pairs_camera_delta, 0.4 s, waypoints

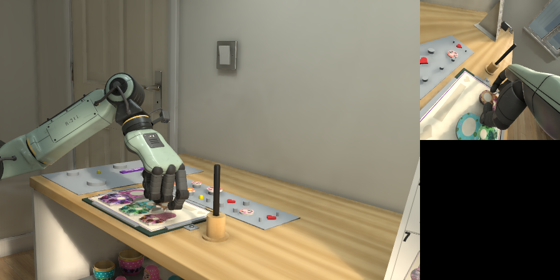R -96 141 961, -3 98 18, 64 16 -75, 18, tips 23 30 129, 23 80 131, 8 54 76, -14 52 67. Camera 1140, 3 -98 -18

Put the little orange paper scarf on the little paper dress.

position x=+0 y=+10 z=-4 rotation rx=-0.2 ry=+0.1 rz=-0.2 grip=-15 thumb thumb_x=+0 thumb_y=+6 thumb_z=-2 index index_x=+1 index_y=-7 index_z=-3 middle middle_x=+0 middle_y=-1 middle_z=+1 ring ring_x=+0 ring_y=+0 ring_z=+0
